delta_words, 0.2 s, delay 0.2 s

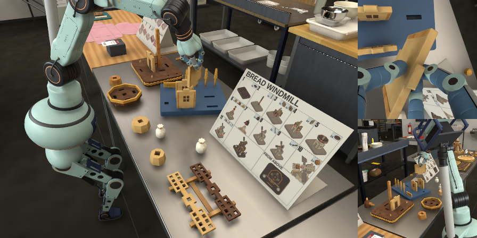R 74 438 918, 35 89 29, 85 -16 -51, 7, tips 0 -22 146, 6 1 148, -6 1 147. Base. Camera 690, 0 61 79, 100 0 0

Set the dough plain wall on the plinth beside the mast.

R left 35 up 8 away 52 ccw 37 tipleft 2 close 3t500504499i489496494m511496494 B500500500
